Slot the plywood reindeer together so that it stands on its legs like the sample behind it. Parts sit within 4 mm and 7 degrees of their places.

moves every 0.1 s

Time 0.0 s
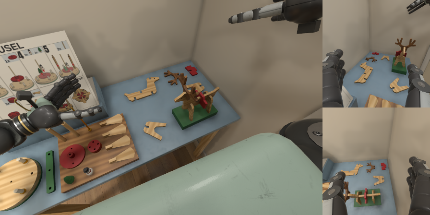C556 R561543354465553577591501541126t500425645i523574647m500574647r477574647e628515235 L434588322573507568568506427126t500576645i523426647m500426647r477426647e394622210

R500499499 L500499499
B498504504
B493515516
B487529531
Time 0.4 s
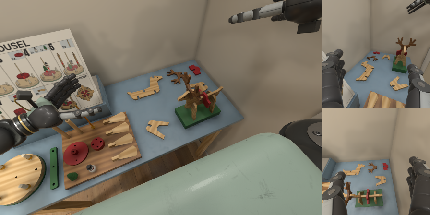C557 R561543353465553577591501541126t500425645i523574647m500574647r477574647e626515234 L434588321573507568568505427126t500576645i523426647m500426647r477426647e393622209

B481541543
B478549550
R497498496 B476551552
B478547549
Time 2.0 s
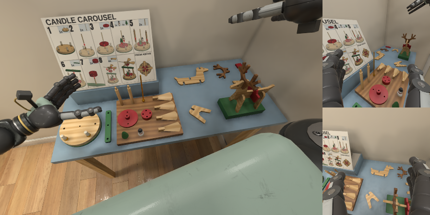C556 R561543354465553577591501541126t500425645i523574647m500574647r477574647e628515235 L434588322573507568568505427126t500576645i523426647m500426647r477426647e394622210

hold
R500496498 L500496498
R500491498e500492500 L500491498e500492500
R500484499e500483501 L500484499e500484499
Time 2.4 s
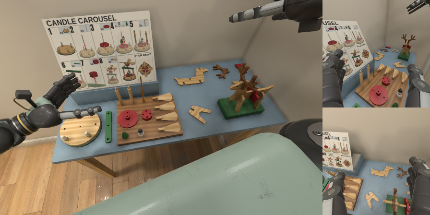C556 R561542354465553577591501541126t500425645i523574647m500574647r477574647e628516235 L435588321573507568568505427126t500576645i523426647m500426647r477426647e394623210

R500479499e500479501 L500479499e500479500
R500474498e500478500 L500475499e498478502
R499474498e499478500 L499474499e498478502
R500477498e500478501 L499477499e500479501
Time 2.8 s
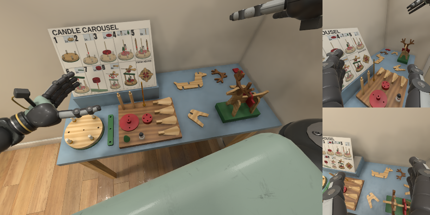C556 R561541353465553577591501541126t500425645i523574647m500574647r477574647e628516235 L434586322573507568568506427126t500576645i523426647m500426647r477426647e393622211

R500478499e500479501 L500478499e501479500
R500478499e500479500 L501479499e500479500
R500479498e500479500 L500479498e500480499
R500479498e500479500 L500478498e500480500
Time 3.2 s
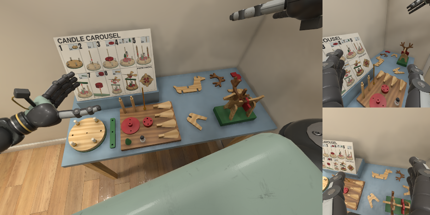C556 R561541353465553577591501541126t500425645i523574647m500574647r477574647e628515235 L434587321573507568568505427126t500576645i523426647m500426647r477426647e394621211

R500479498e500479500 L500479498e500479500
R500479499e500479501 L500480499e500479500
R500479499e500479501 L500479499e500479500
R500479499e500480501 L500479499e500480500
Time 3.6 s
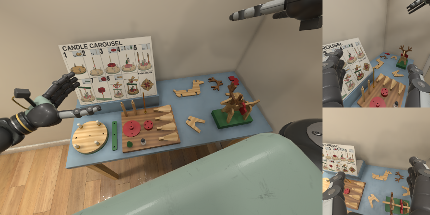C556 R561541354465553577591501541126t500425645i523574647m500574647r477574647e628516235 L435587322573507568568505427126t500576645i523426647m500426647r477426647e394622211

R500483498e501482500 L500483498e502481498
R500489498e501486500 L500489498e503485497
R500495498
hold
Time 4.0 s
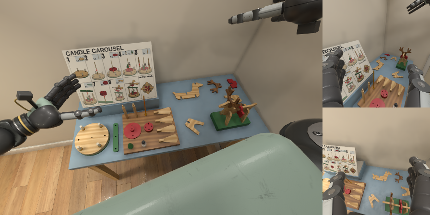C556 R561543354465553577591501541126t500425645i523574647m500574647r477574647e628515235 L435589321573507568568505427126t500576645i523426647m500426647r477426647e394622210

hold
hold
hold
R499502501498502502500t500502500i500498500m500498500r500498500
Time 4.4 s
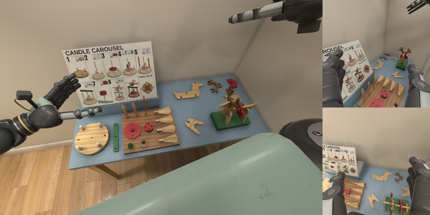C556 R561543354465553577591501541126t500425645i523574647m500574647r477574647e628515235 L435588321573507568568505427126t500576645i523426647m500426647r477426647e394622210

R498506504496504506500t500506500i500494500m500494500r500494500
R497512510492507510500t500509500i500491500m500491500r500491500
R496518515489510514500t500510500i500490500m500490500r500490500
R495522519487513517500t500510500i500490500m500490500r500490500
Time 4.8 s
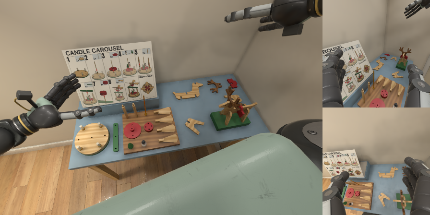C556 R560550359465558574594522528111t500434646i523563647m500563647r477563647e629514244 L435588322573507568568505427126t500576645i523426647m500426647r477426647e394622210

R495524521485514519500t500508500i500490500m500490500r500490500
R494526520485515520500t500506499i500489499m500489499r500489499
R494526519486516520500t500506499i500489499m500489499r500489499
R493527515488517520500t500506500i500496500m500496500r500496500
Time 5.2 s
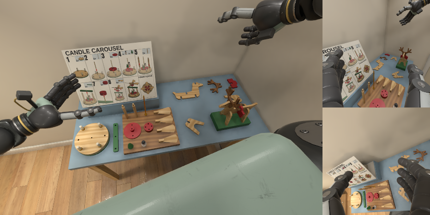C556 R557561369463563568585553498090t500442645i523550646m500550646r477550646e631516259 L435588321573507568568505427126t500576645i523426647m500426647r477426647e394622210

R492529512490518520500t500508499i500496500m500496500r500496500
R492530509493519519500t500502500
R492531507494520519500t500505501i500493500m500493500r500493500
R491532507494521519500t500499500i500499500m500499500r500499500
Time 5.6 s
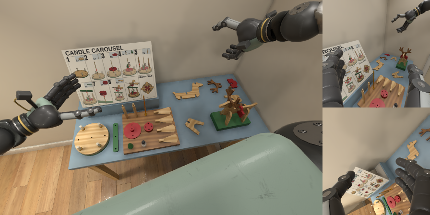C556 R554575373465560572561573469082t500447645i523546646m500546646r477546646e632522268 L435588321573507568568505427126t500576645i523426647m500426647r477426647e394622210

R490532506494522519500t500503500
R490533506494522519500t500504499
R491532506494521519500
R492531504495522519500
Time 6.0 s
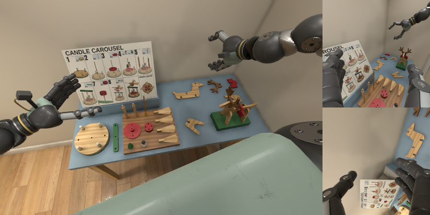C556 R550588377471558576529581449080t500450645i523547646m500547646r477547646e632530279 L435588321573507568568505427126t500576645i523426647m500426647r477426647e394622210

R492530502496522519500t500501500
R493530499497522518500
R493529497498522518500
R493529496499522519500
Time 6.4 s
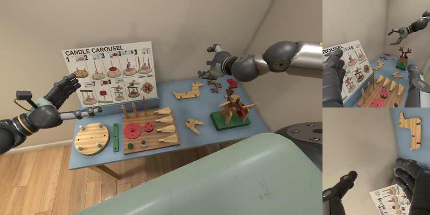C556 R547604377482555582482580442079t500451645i523547646m500548646r477548646e631540289 L435588321573507568568505427126t500576645i523426647m500426647r477426647e394622210

R493529496499523518500
R494528496499523518500
R494528496499522518500
R494528496499522518500
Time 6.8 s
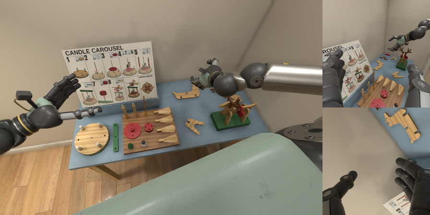C556 R545617376496554584443568454079t500451645i523548646m500548646r477548646e627554297 L435588321573507568568505427126t500576645i523426647m500426647r477426647e394622209

R494526496499523517500
R495522495500521515500
R494518496500519513500e483549507
R495516495500519513500e481563495
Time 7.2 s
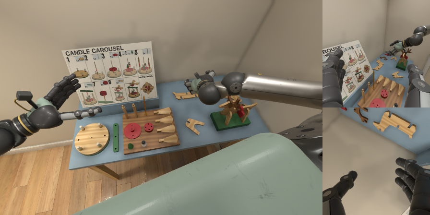C556 R542626375509555583418551475079t500451645i523548646m500548646r477548646e620572303 L435589321573507568568505427126t500576645i523426647m500426647r477426647e395622209

R497519494500522514500e479564487
R498520493501524515500e477555488
R496519493501525515500e475543493
R495518494501525516500e475535496
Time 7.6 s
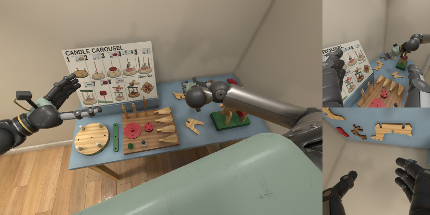C556 R541635372525559577405531508079t500451645i523548646m500548646r477548646e610595298 L435588321573507568568505427126t500576645i523426647m500426647r477426647e394622210

R495519493501525516500e476529496
R495519493501525515500e476526496
R496518493500524515500e477524495
R497518492499524516500
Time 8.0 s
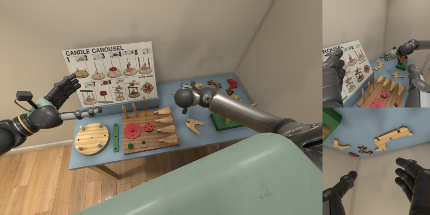C556 R540644369537566565410508543079t500451645i523548646m500548646r477548646e600607295 L435589321573507568568505427126t500576645i523426647m500426647r477426647e395622209

R498518490499524515500
R500518489498525515500
R501517488497525515500
R501517488497524515500
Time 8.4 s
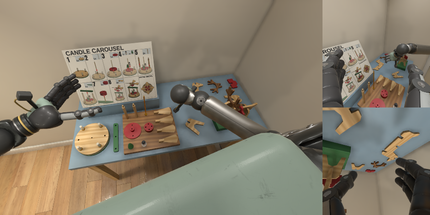C556 R540653365542578547433492574079t500451645i523548646m500548646r477548646e591617289 L435588321573507568568505427126t500576645i523426647m500426647r477426647e395622209

R501517488497524515500
R501517488497524515500
R501517487497525516500
R502517487497525515500
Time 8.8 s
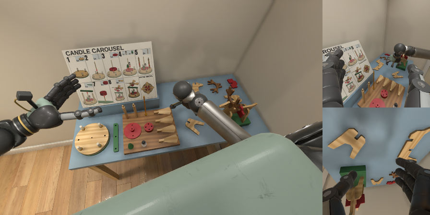C556 R540661359536589528468484593079t500451645i523548646m500548646r477548646e583625281 L435588321573507568568505427126t500576645i523426647m500426647r477426647e395622209

R502517488497524515500e476516478
R502517488497524515500e474515477
R502518487497525515500
R503518488497524515500
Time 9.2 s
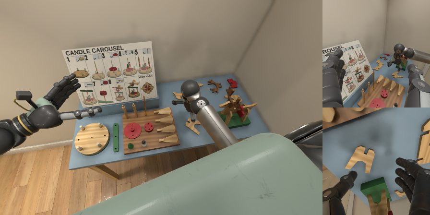C556 R541669354522597512508486599079t500451645i523548646m500548646r477548646e572631271 L435588321573507568568505427126t500576645i523426647m500426647r477426647e395622210

R503518488497523515500
R502518489497522513500
R502519490497519511500
R502517493498514509500
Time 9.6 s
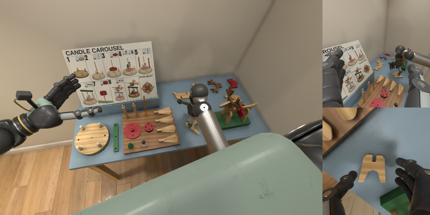C556 R541677349504600503539496592079t500451645i523548646m500548646r477548646e560634262 L435588321573507568568505427126t500576645i523426647m500426647r477426647e395622210

R501513495498509506500
R501507497499505502500
R501503499
R501501499500500500500
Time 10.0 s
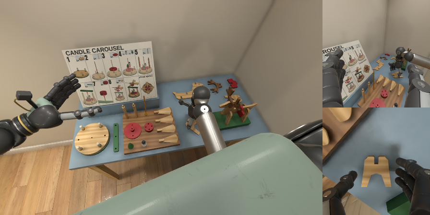C556 R541680348501600501545498589079t500451645i523548646m500548646r477548646e556635260 L435588321573507568568505427126t500576645i523426647m500426647r477426647e395622210

hold
hold
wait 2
R501498500
hold
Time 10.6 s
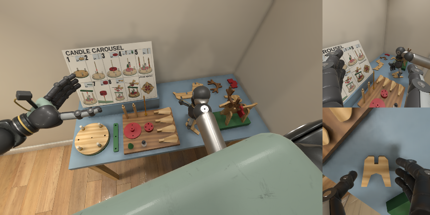C556 R541680349501600501545499589079t500451645i523548646m500548646r477548646e556635260 L435588321573507568568505427126t500576645i523426647m500426647r477426647e395622210

hold
R501499499
hold
R501500499
R501503498
R501508498
R502513498
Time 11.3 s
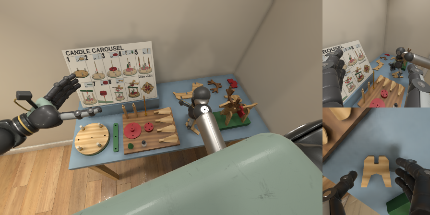C556 R541682348501600501545499589079t500451645i523548646m500548646r477548646e555635259 L435588321573507568568505427126t500576645i523426647m500426647r477426647e395622210

R502516498500501500500
R501516498
R501514499t500501500i500499500m500499500r500499500
R501510499t500504500i500495500m500495500r500495500
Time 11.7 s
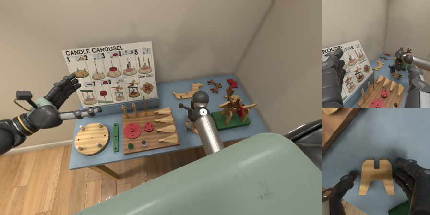C556 R542688348501600501546499589079t500451645i523547646m500547646r477547646e554635258 L435588321573507568568505427126t500576645i523426647m500426647r477426647e395622210

R500505499t500508500i500492500m500492500r500492500
R500506499t500512500i500489500m500489500r500489500
R500506499500500500500t500512500i500488500m500488500r500488500
R501506499t500512500i500495500m500495500r500495500
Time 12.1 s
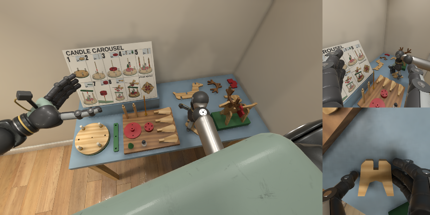C556 R542688349501600501546499589068t500454645i523540646m500540646r477540646e554635259 L435588321573507568568505427126t500576645i523426647m500426647r477426647e395622210

Rt500511500i500495500m500495500r500495500
Rt500503500i500499500m500499500r500499500
Rt500515499i500492500m500492500r500492500
Rt500527495i500486498m500486498r500486498
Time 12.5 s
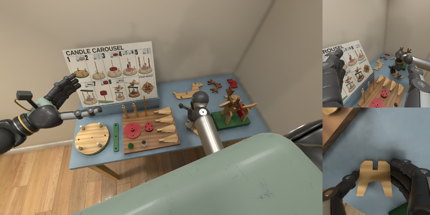C556 R542688349501600501546499589062t500457645i523535646m500536646r477538646e554635259 L435588321573507568568505427126t500576645i523426647m500426647r477426647e395622210

Rt500533492i500483497m500483497r500482497
Ri500489498m500483497r500482497
Rt500533491i500488498m500480496r500478496
Rt500532492
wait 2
R501502498
R501496498
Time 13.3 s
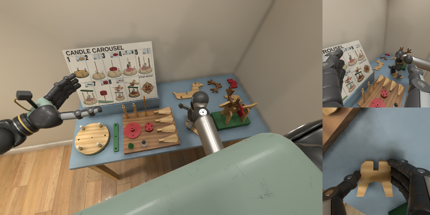C556 R542688349501600501546498589059t500460644i523531646m500536646r477537646e554635259 L435588321573507568568505427126t500576645i523426647m500426647r477426647e395622210

R501487499502501500500
R500477501505502500500
R498473503509504500500t500531493m500481497
R496473506515507500500
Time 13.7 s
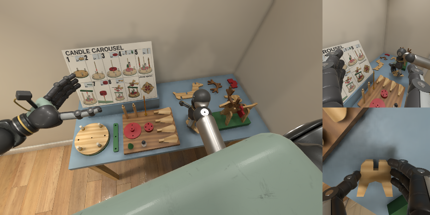C556 R541680349501600509549492587059t500460644i523531646m500536646r477537646e557635256 L435588321573507568568505427126t500576645i523426647m500426647r477426647e395622210

R494477510521510500500
R493479512525511500500
R492482513526512501500
R492485513527512503500
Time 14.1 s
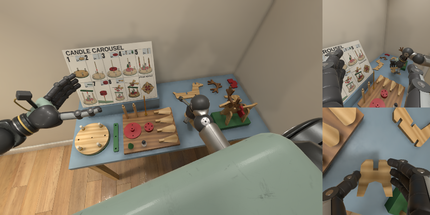C556 R539672354505593537560468573059t500459644i523531646m500536646r477537646e575631252 L435588321573507568568505427126t500576645i523426647m500426647r477426647e395622210

R494489512527510505500e549482514
R496492512527509507500e520491500
R497495511526508511500e505497482
R498497511525506514500e505496476
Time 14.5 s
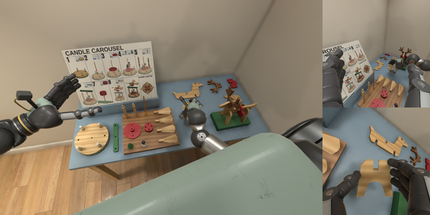C556 R536667361505568573575449542059t500459644i523531646m500536646r477537646e588626252 L435588321573507568568505427126t500576645i523426647m500426647r477426647e395622209

R499499513523503517500e508494480
R501501515523501519500e510493487
R502503515521498521500
R501504515520497523500
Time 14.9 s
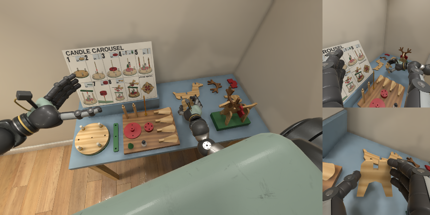C556 R535666368492540591588461525059t500459644i523531646m500536646r477537646e592624247 L435588321573507568568505427126t500576645i523426647m500426647r477426647e395622210

R501505516519496523500
R501507515517496522500
R502509514515496519500
R501510511512497515500
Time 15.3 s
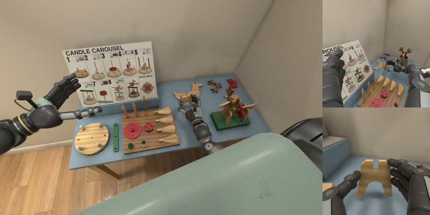C556 R535669375478511597596484523059t500459644i523531646m500536646r477537646e588626249 L435588321573507568568505427126t500576645i523426647m500426647r477426647e395622210

R500510508509498510500
R500508505505498506500
R500503502502499502500
hold
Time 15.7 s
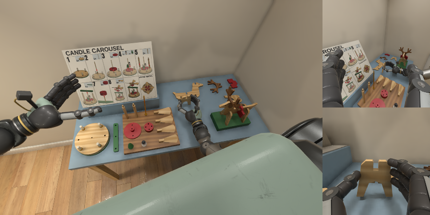C556 R535672377475500597596492525059t500459644i523531646m500536646r477537646e583628251 L435588321573507568568505427126t500576645i523426647m500426647r477426647e395622210

hold
R501500499
R501501499
R501502499501500499500
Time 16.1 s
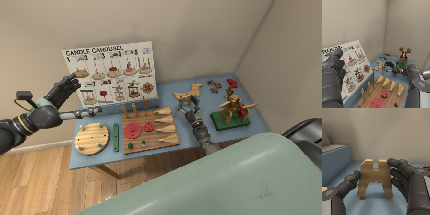C556 R535673377475500597596492525059t500459644i523531646m500536646r477537646e583628252 L435588321573507568568505427126t500576645i523426647m500426647r477426647e395622210

R501504499
R501505499501501498500
R501504499
R501503499
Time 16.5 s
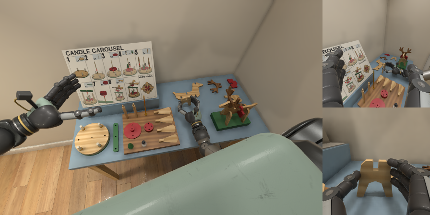C556 R536675377476499597596489524059t500459644i523531646m500536646r477537646e582629252 L435588321573507568568505427126t500576645i523426647m500426647r477426647e395622210

R501503499
R501503499
hold
R500499499
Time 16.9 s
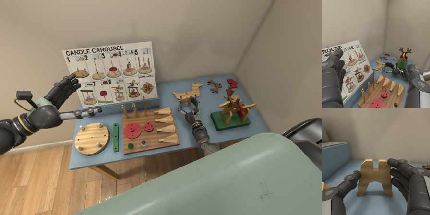C556 R536676377476499597596489524059t500459644i523531646m500536646r477537646e581629252 L435588321573507568568505427126t500576645i523426647m500426647r477426647e395622210

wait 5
Rt500529493i500490498r500481496
Rt500514498i500495499m500491499r500491499
Rt500499500i500500501m500500501r500500501
Ri500501500m500501500r500501500
hold
Rt500501500i500501499m500501499r500501499
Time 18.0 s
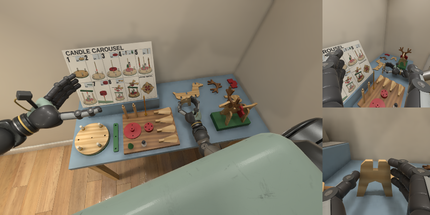C556 R536675377476500597596489524063t500457644i523532646m500537647r477539647e581629252 L435588321573507568568505427126t500576645i523426647m500426647r477426647e395622210

Rt500499500i500502500m500501500r500501500
Rt500495500i500506500m500506500r500505500
Rt500491500i500515500m500510500r500508500
Ri500514500r500508500
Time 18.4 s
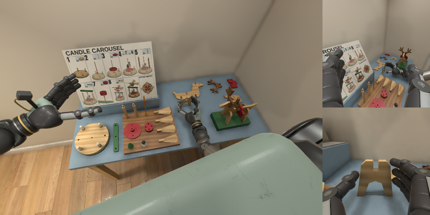C556 R536676377476500597596489524071t500454644i523538646m500542647r477543646e581629252 L435588321573507568568505427126t500576645i523426647m500426647r477426647e395622210

Rt500496500i500510500r500505500
Rt500500501
Rt500501500
R501499497
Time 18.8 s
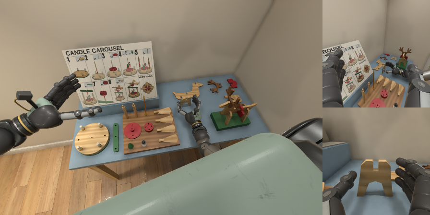C556 R536675377476500597596489524080t500450645i523548646m500548646r477547646e581629252 L435588321573507568568505427126t500576645i523426647m500426647r477426647e395622210

R502498493
R504493488
R505487484498502501500
R506476485495504502500
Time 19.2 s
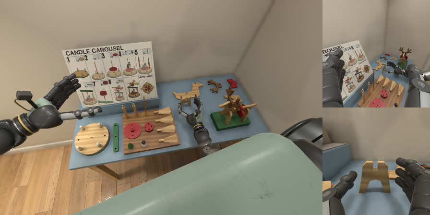C556 R537672372478502597597491522079t500450645i523548646m500548646r477547646e584627247 L435588321573507568568505427126t500576645i523426647m500426647r477426647e395622210

R506464489492505503500
R505458496489507505500
R506458505486509508500e509494493
R506464514483510511500
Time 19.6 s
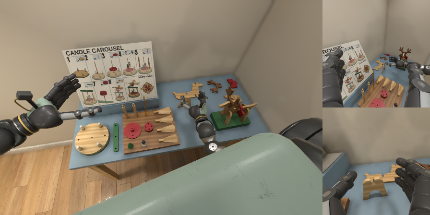C556 R540655373488518598599504512079t500450645i523548646m500548646r477547646e590624241 L435588321573507568568505427126t500576645i523426647m500426647r477426647e395622210

R507474520481510514500
R508481524479510515500
R510485527478511515500
R513489529478512513500
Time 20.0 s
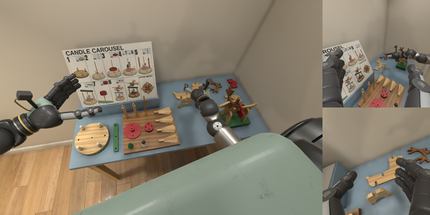C556 R543648382495543590597524494079t500450645i523548646m500548646r477547646e587626250 L435588321573507568568505427126t500576645i523426647m500426647r477426647e395622210

R517491530478513512500
R521492530477515510500
R523493530477515509500
R523495530477515509500
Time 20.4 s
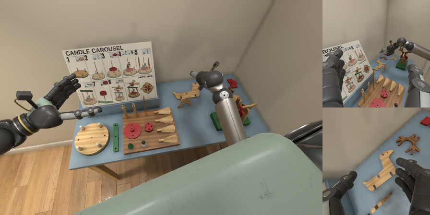C556 R553645397504573569586533460080t500450645i523548646m500548646r477547646e571631270 L435588321573507568568505427126t500576645i523426647m500426647r477426647e395622210

R523497529476515509500
R525498525476513508500
R530499522476513509500
R534502517476513509500
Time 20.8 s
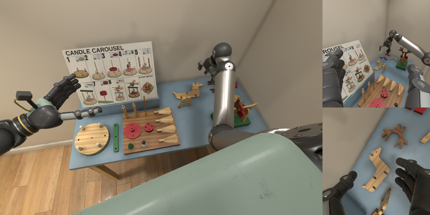C556 R565646407503593538571525434080t500450645i523548646m500548646r477547646e554624298 L435588321573507568568505427126t500576645i523426647m500426647r477426647e395622209

R538505513475513509500
R540508509476512509500
R541509507479511508500
R541514501483510506500
